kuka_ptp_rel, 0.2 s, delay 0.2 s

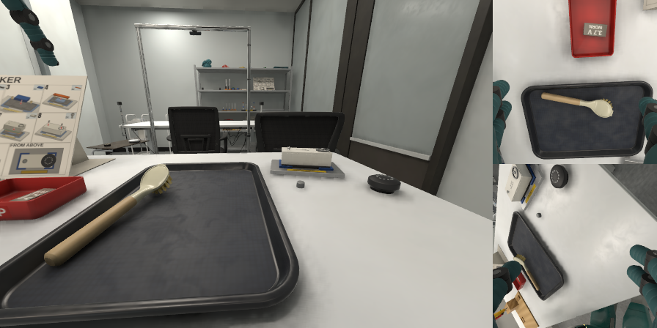R joints 155 116 -119 124 -53 59 -41, 437 -258 959, 23 60 -77, -27 -72 -64, 109, tips 0 -64 145, 12 63 146, -12 62 147. L joints 102 136 -55 125 -57 98 42, 293 435 1006, 0 0 -100, 94 35 0, 126, tips 0 75 146, 12 -73 147, -12 -74 147. Torso joints 356. Base. Head 22 17. Camera 178 35 923, 88 36 -29, 38 -92 0

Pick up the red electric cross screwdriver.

R: PTP_REL {A1 0.04, A2 0.11, A3 0.08, A4 0.13, A5 -0.07, A6 0.06, A7 0.12}
R: GRIP(109.8)
L: PTP_REL {A1 0.07, A2 0.20, A3 -0.11, A4 0.06, A5 0.02, A6 -0.05, A7 -0.16}
SET_base({forward -12.0, left 30.6, turn_left 3.72})
